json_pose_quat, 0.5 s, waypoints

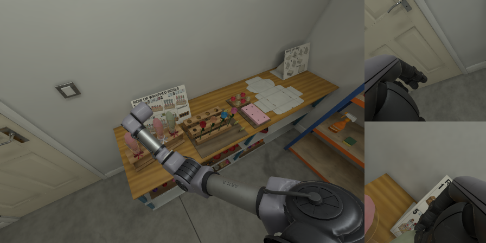R 703 -251 309, 0 -4 -100, 98 -21 1, 0, tips 15 39 124, 21 51 126, 5 51 125, -12 43 55, -28 40 51. L 476 359 253, 0 0 -100, -100 0 0, 96, tips 15 12 123, 26 -105 124, 5 -106 125, -16 -106 122, -40 -102 103. Base. Head -48 52. Camera 210 -56 944, 41 -46 -79, -74 -67 0
{"right": {"position": [0.703, -0.251, 0.309], "rotation": [0.016, 0.777, 0.629, -0.014], "gripper": 0.000, "thumb": [0.015, 0.039, 0.124], "index": [0.021, 0.051, 0.126], "middle": [0.005, 0.051, 0.125], "ring": [-0.012, 0.043, 0.055], "little": [-0.028, 0.040, 0.051]}, "left": {"position": [0.476, 0.359, 0.253], "rotation": [0.000, 0.707, -0.707, 0.000], "gripper": 0.096, "thumb": [0.015, 0.012, 0.123], "index": [0.026, -0.105, 0.124], "middle": [0.005, -0.106, 0.125], "ring": [-0.016, -0.106, 0.122], "little": [-0.040, -0.102, 0.103]}, "base": [0.000, 0.000, 0.000], "head": [-0.839, 0.908]}

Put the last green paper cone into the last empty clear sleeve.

{"right": {"position": [0.703, -0.252, 0.302], "gripper": 0.001, "thumb": [0.016, 0.047, 0.121], "index": [0.020, 0.045, 0.123], "middle": [0.005, 0.048, 0.124], "little": [-0.027, 0.040, 0.051]}}
